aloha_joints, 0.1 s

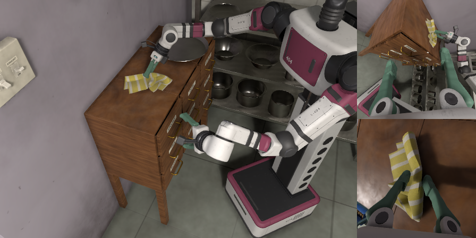R joints 22 54 62 -119 60 27, 546 -463 930, 58 2 -82, -57 -70 -42, 30. L joints 40 2 88 61 -89 30, 549 -4 1007, 15 -87 -47, -12 -49 87, 100. Torso joints 797. Camera 813 621 1818, -24 -63 -74, -92 38 -3
[0.693, 0.035, 1.530, 1.059, -1.557, 0.525, 1.00, 0.383, 0.939, 1.089, -2.068, 1.053, 0.465, 0.30, 0.797]

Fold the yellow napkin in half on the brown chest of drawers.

[0.694, 0.035, 1.529, 1.059, -1.557, 0.525, 1.00, 0.385, 0.941, 1.088, -2.067, 1.056, 0.465, 0.30, 0.797]
